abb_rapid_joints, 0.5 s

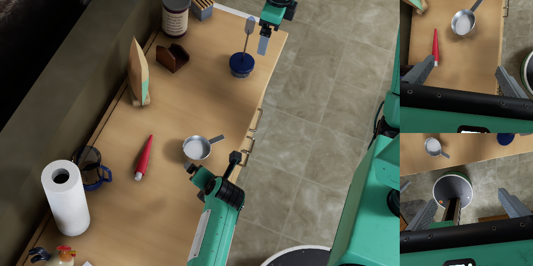R joints -16 142 44 94 -39 99 -143, 477 -281 452, 0 0 -100, 0 -100 0, 110. L joints 116 38 -110 126 -100 44 -5, 507 17 171, 36 -51 -78, -89 8 -45, 110. Torso joints 581. Camera 357 703 1542, 13 -50 -85, -93 -37 7
T_ROB_R: MoveAbsJ [-16.0,142.0,43.9,94.0,-38.8,99.1,-143.5], vmax, fine, tool0;
T_ROB_R: g_MoveTo 110.0;
T_ROB_L: MoveAbsJ [116.5,37.5,-109.6,126.3,-100.1,43.8,-5.0], vmax, fine, tool0;
T_ROB_L: g_MoveTo 110.0;
Set_torso [580.7];

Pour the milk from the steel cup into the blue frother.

T_ROB_R: MoveAbsJ [-16.0,141.9,43.9,94.2,-38.8,98.9,-143.4], vmax, fine, tool0;
T_ROB_L: MoveAbsJ [93.4,36.6,-102.0,127.9,-137.9,42.9,41.0], vmax, fine, tool0;
Set_torso [581.9];
